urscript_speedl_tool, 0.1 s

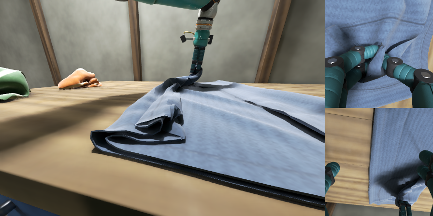R 225 -132 172, 5 97 23, -100 5 4, 109, tips 0 -64 146, 12 62 147, -12 62 147. L 149 -17 529, -4 96 28, 22 -27 94, 0, tips 0 6 142, 12 -7 144, -12 -7 144. Base. Head 25 18. Camera 878, 0 31 95, 100 0 0

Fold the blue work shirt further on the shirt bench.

speedl(in_tool([0.000, 0.000, 0.000, 0.00, 0.00, 0.00]), a=5) # right
rq_move(33) # right
set_thumb([0.000, 0.000, 0.000]) # right
set_index([0.000, 0.000, 0.000]) # right
set_middle([0.000, 0.000, 0.000]) # right
speedl(in_tool([-0.063, -0.024, 0.077, 0.04, 0.03, 0.00]), a=5) # left
rq_move(255) # left
set_thumb([0.000, 0.000, 0.000]) # left
set_index([0.000, 0.000, 0.000]) # left
set_middle([0.000, 0.000, 0.000]) # left
set_base([0.000, 0.000, 0.00])
set_head([0.00, 0.00])
